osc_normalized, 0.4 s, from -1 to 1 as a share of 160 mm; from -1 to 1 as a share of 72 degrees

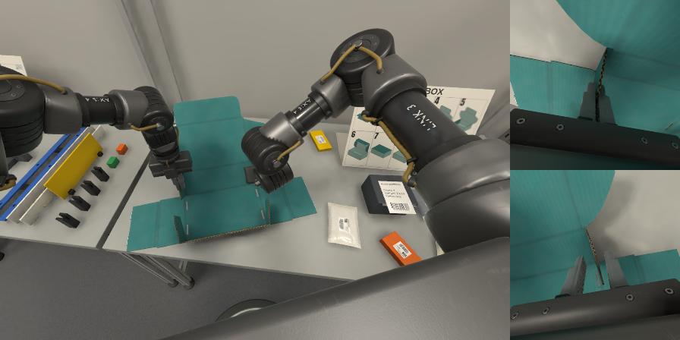R 537 -137 92, 64 -2 -77, -4 -100 -1, 30. L 559 121 69, -15 0 -99, -4 -100 0, 2. Head -14 52. Camera 124 -20 651, 59 -15 -79, -24 -97 0

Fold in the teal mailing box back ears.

[-0.231, -0.010, 0.209, 0.136, 0.128, -0.359, -0.56, -0.127, 0.010, -0.035, -0.007, -0.243, 0.001, 1.00, 0.000, 0.000]
